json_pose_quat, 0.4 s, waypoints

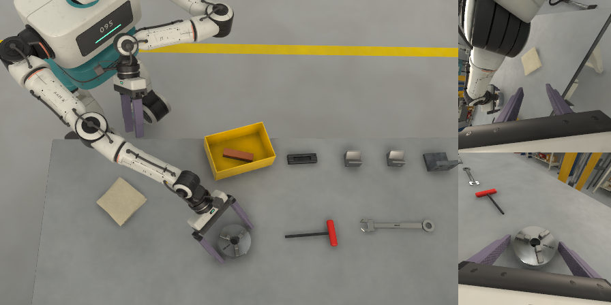R 844 -158 22, 75 3 -66, 4 -100 0, 128. L 394 -138 116, 55 -48 -68, -78 1 -63, 60. Camera 914 -422 1306, -20 34 -92, 73 67 8
{"right": {"position": [0.844, -0.158, 0.022], "rotation": [0.011, -0.910, -0.019, -0.415], "gripper": 0.128}, "left": {"position": [0.394, -0.138, 0.116], "rotation": [0.063, -0.583, 0.708, -0.394], "gripper": 0.060}}

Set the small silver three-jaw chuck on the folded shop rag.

{"right": {"position": [0.843, -0.157, 0.022], "rotation": [0.010, -0.909, -0.019, -0.416], "gripper": 0.089}, "left": {"position": [0.393, -0.138, 0.116]}}
